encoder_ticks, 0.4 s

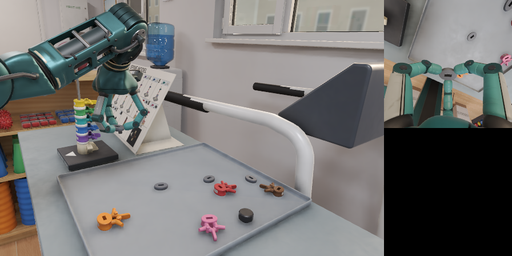R joints -11 21 96 41 -104 114, 474 147 1023, 0 0 -100, 4 -100 0, 28, tips 0 -22 136, 19 11 136, -19 11 136. Torso joints 842. Base. Camera 272 -439 1231, 55 77 -31, 82 -57 4
1923,2283,3135,2512,860,3340,28,0,-22,136,19,11,136,-19,11,136,842,0,0,2048

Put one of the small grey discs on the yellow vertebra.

1816,2332,3209,2469,861,3542,13,0,-22,135,16,10,135,-16,10,134,842,0,0,2048
